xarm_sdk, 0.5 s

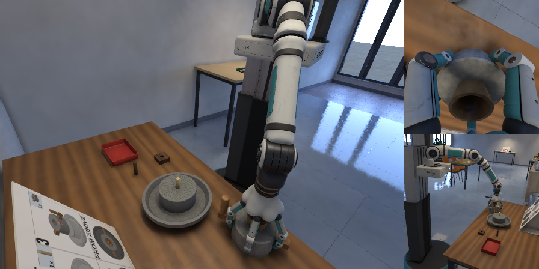R 640 269 785, 0 0 -100, 73 69 0, 114, tips 0 -65 147, 61 -19 147, 37 51 147, -39 54 147, -62 -20 147. Base. Camera 1055 334 1297, -73 -47 -50, -57 82 7
arm.set_servo_cartesian([640.0, 269.1, 784.6, -179.9, -0.2, 133.3])
arm.set_gripper_position(611)
arm.move_thumb(0.0, -64.6, 147.0)
arm.move_index(60.6, -19.2, 146.8)
arm.move_middle(37.2, 51.3, 146.8)
arm.move_ring(-39.0, 54.0, 146.8)
arm.move_little(-61.6, -19.8, 146.9)
base.move(0.0, 0.0, 0.0)

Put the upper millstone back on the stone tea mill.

arm.set_servo_cartesian([641.9, 269.5, 807.1, -180.0, -0.2, 133.3])
arm.set_gripper_position(514)
arm.move_thumb(0.0, -27.5, 139.0)
arm.move_index(8.2, -3.2, 128.8)
arm.move_middle(4.9, 7.6, 128.8)
arm.move_ring(-7.8, 10.6, 132.9)
arm.move_little(-10.2, -2.9, 129.8)
base.move(0.1, 0.0, 0.0)
